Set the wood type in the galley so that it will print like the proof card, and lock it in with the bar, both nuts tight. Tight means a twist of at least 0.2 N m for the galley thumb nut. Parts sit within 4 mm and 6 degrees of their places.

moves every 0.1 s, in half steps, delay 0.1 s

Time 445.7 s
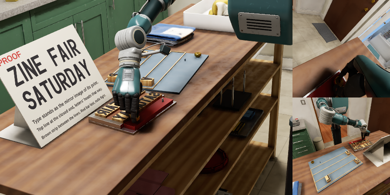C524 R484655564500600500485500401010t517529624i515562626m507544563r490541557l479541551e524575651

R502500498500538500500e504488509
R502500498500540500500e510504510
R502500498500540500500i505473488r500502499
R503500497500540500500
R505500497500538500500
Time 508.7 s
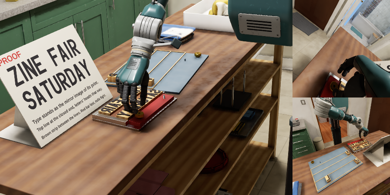C524 R487648567500600499452500413040t515519624i524575626m506573625r490540566l479539559e526564656

Rt500474500i495526499m500474464
Rt500476497i494521496m500482460
Ri495511497m501494476
Rm501499488
Rm500500494
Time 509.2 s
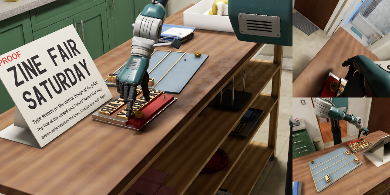C524 R487648567500600499452500413071t515489623i516606624m506544579r490540566l479539559e526564656

Rt501499500
hold
hold
hold
R503492507t500501500
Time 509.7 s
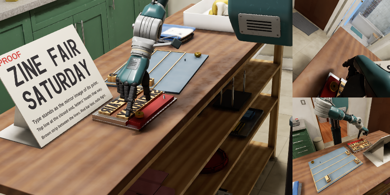C524 R487648567500600499452500413071t515488623i515604624m506544574r490540566l479539559e526564656

R506484520t500503501i500499500
R510482537500502500500t500506502i500496502
R514486550500504500500t500504501i500498500
R518486569
R521486582502504500500t500502500i500498500
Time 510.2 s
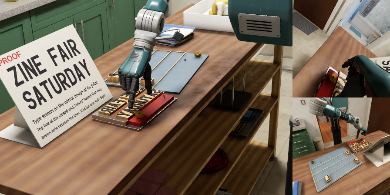C524 R489645577500600499450499413064t516493624i515600625m506544574r490540566l479539560e533559663

R525484591502504500500t500503501i500495501e567462551
R529488594500504498500t500508502i500490502m501500498r500500498l500500498
R526492596500504500500t499504500i499497500m501500500r500500501l500500501
R527500594500506500500t499501499i499498499m500500501r500500501l500500501
R529502594i500500499r500500501l500500501
